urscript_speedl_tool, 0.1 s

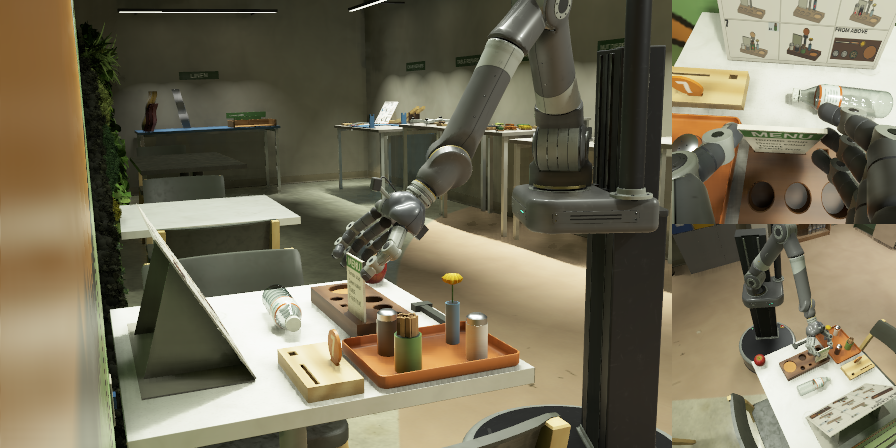R 34 341 1393, -69 68 -24, -33 -1 94, 86, tips 0 -58 176, 30 45 178, 0 52 178, -30 46 178. Base. Camera 1214, -1 18 98, 100 3 0

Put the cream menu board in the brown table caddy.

speedl(in_tool([-0.040, -0.004, 0.036, 0.00, 0.00, 0.00]), a=5)
rq_move(136)
set_thumb([0.000, 0.000, 0.000])
set_index([0.000, 0.000, 0.000])
set_middle([0.000, 0.000, 0.000])
set_ring([0.000, 0.000, 0.000])
set_base([0.000, 0.000, 0.00])
